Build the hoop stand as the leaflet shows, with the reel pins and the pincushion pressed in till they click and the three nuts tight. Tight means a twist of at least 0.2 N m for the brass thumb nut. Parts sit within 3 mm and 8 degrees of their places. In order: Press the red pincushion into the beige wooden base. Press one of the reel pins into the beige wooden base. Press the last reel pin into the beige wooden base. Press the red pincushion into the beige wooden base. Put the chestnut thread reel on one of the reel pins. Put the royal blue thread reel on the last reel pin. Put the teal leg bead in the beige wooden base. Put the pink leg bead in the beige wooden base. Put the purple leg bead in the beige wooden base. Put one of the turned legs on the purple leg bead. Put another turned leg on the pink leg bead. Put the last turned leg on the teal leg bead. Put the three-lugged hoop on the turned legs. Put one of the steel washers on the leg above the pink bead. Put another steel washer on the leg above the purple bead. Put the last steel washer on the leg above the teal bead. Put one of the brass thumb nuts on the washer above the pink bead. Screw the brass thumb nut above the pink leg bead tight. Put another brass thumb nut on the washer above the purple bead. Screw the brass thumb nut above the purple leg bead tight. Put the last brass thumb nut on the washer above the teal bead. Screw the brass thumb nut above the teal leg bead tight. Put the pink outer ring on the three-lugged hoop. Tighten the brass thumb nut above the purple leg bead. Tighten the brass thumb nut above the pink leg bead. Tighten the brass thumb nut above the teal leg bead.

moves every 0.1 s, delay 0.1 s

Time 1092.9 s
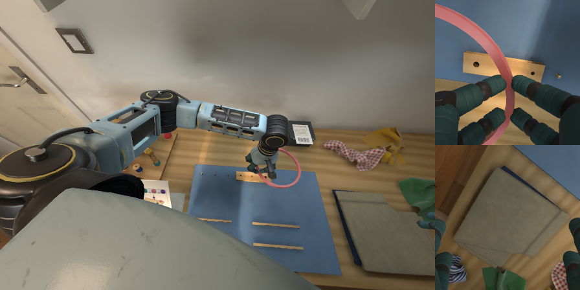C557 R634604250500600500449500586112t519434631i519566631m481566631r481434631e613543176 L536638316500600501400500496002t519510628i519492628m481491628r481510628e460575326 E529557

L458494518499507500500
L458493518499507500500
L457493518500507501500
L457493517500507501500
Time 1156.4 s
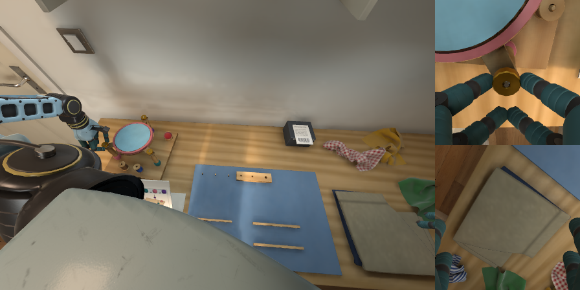C557 R635604250500600500449500586112t519434631i519566631m481566631r481434631e614543176 L376642344490600500488499401023t520519630i519479631m481493630r481507630e385538285 E529557

Lt499507501r500516501
Lt499502501i500498500m500488501
Li500501500m500494500r500506500
Li500502500r500503500
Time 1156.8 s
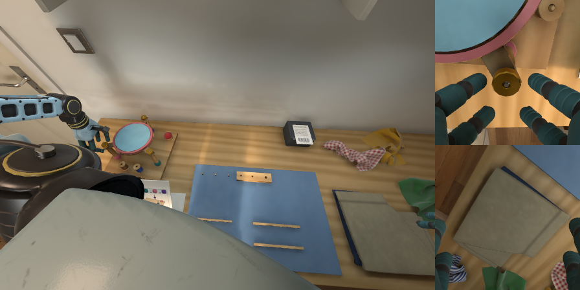C557 R635604250500600500449500586112t519434631i519566631m481566631r481434631e614543176 L376642344490600500487499401037t519527631i519473631m481478631r481522631e385538285 E529557

hold
Lm500499500
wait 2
L500497499
L500494500
L500490500
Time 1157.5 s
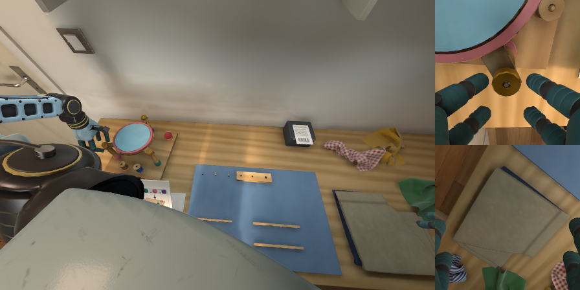C557 R635604250500600500449500586112t519434631i519566631m481566631r481434631e614543176 L376642344490600500487499401034t519525631i519475631m481475631r481525631e385538285 E529557

L501487500500501500500
L502485500500504500500
L504485499500507500500
L508488499500512499500
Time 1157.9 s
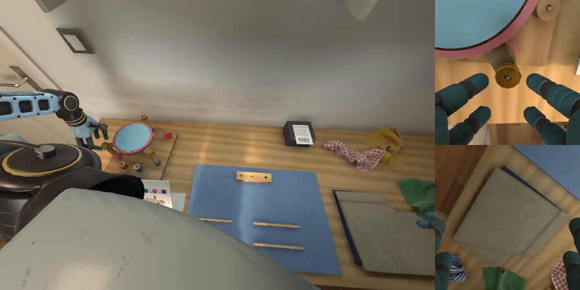C557 R635604250500600500449500586112t519434631i519566631m481566631r481434631e614543176 L377637344490600501486499401034t519525631i519475631m481475631r481525631e384537283 E529557

L511491498500516499500
L513494498500519500500
L513496498500521500500r500501500
L514497499500522500500
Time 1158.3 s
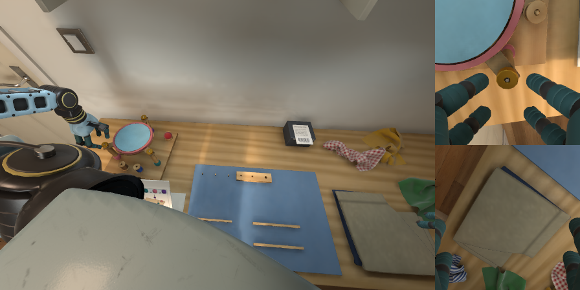C557 R635604250500600500449500586112t519434631i519566631m481566631r481434631e614543176 L380634344491600502468499405034t519525631i519475631m481475631r481525631e384535280 E529557

L514498498500523500500
L514498498500523500500e499501495
L513498498500522500500
L514498498500522499500
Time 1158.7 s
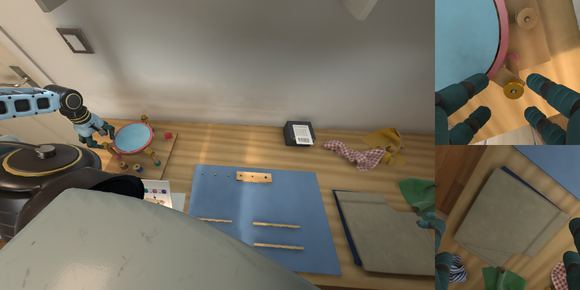C557 R635604250500600500449500586112t519434631i519566631m481566631r481434631e614543176 L385633344491600505443499418034t519525631i519475631m481475631r481525631e384534279 E529557

L513497497500522499500
L513497497500523500500
L514497498500523500500m500499500
L514498499500522500500
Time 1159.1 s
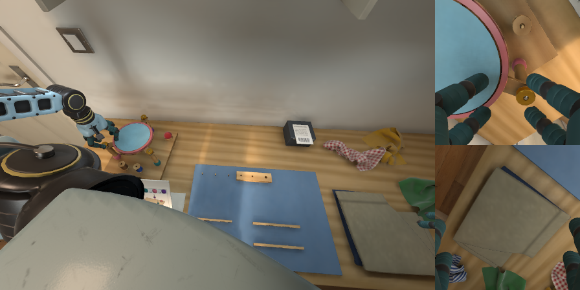C557 R635603250500600500449500586112t519434631i519566631m481566631r481434631e614543176 L390632343493600507422499437034t519525631i519475631m481475631r481525631e384533278 E529557

L514498499500522499500
L513498498500522500500
L514498497500523500500
L514498497500523500500
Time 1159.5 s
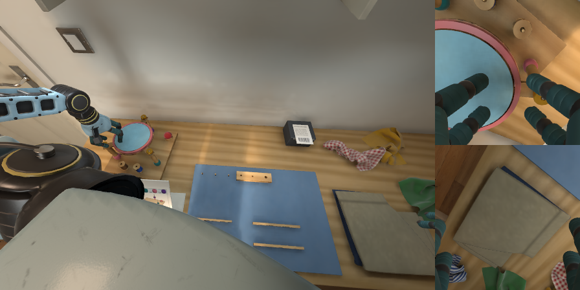C557 R635603250500600500449500586112t519434631i519566631m481566631r481434631e614543176 L395631343496600508408499461034t519525631i519475631m481475631r481525631e384533277 E529557

L514498497500523500500t500501500i500499500
L514498498500522500500
L514497498500522499500
L513497498500522499500e499503499
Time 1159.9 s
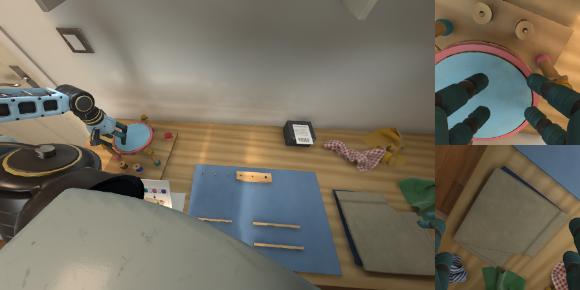C557 R635603250500600500449500586112t519434631i519566631m481566631r481434631e614543176 L400631343498600509401499489035t519526631i519474631m481474631r481525631e384532277 E529557

L513497497500522500500
L513499497500523500500
L514500497500523500500
L514500497500522500500
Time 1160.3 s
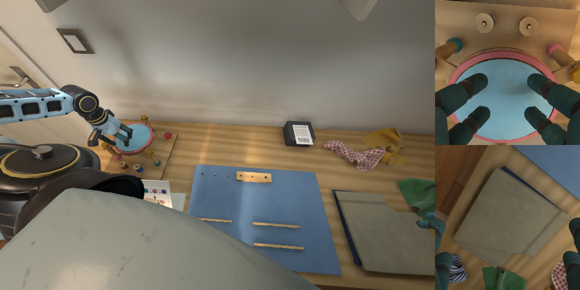C557 R635604250500600500449500586112t519434631i519566631m481566631r481434631e614543176 L405630342501600509402499517036t519526631i519474631m481474631r481525631e384533277 E529557

L514500496500522500500
L513501495500522500500
L513501495500523500500
L513501496500523500500
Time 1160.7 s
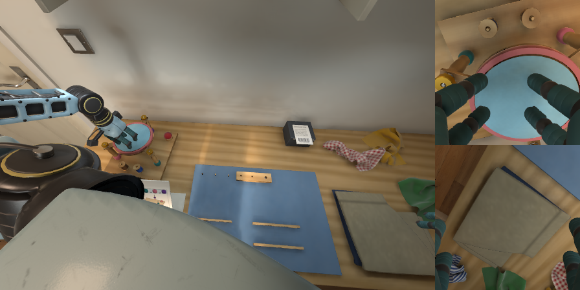C557 R635604250500600500449500586112t519434631i519566631m481566631r481434631e614543176 L411631341503600509410499544036t519526631i519474631m481474631r481525631e384533278 E529557

L513500497500522500500
L513500497500522499500
L512500497500522499500e500505502
L512501496500523500500
